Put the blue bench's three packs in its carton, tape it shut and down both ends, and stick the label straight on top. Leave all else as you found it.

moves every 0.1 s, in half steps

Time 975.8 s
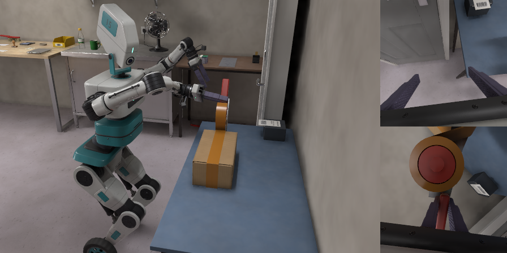C525 R550632626595514471514563576022e465596579 L529641719546588492483500402128e463626773

R508452554489500501500
R506424541491500500500
R504410527491500500500
R501420517494498501500
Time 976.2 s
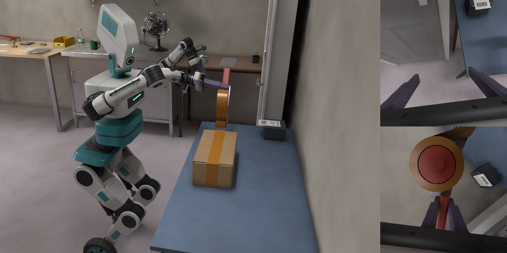C525 R552618635594513469514568572022e462591588 L529641719546588492483500402128e463626773

R500442513496498500500
R501470506
hold
R500498500
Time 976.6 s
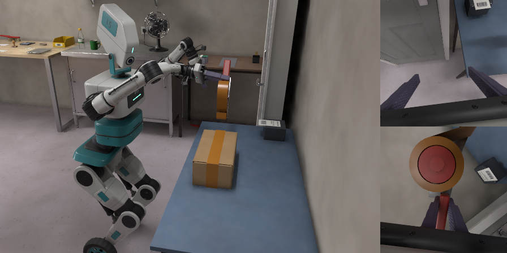C525 R552610637595512470514569571022e460588589 L529641719546588492483500402128e463626773

hold
R499498498496500500500
hold
R500494500 L500496500
